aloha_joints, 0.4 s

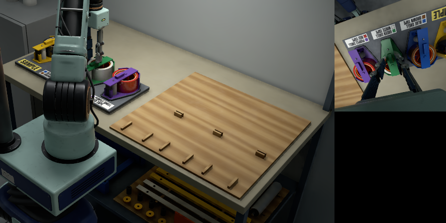R joints -39 38 -1 84 1 59 39, 468 349 119, -1 0 -100, 2 100 0, 36. Torso joints 354. Base. Camera -630 -768 954, 67 47 -57, 61 -79 7
[-0.675, 0.655, -0.011, 1.467, 0.019, 1.028, 0.678, 0.26, 0.354, 0.000, 0.000, 0.000]

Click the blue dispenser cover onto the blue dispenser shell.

[-0.672, 0.513, -0.008, 1.482, 0.018, 1.160, 0.677, 0.72, 0.354, 0.000, 0.000, 0.000]
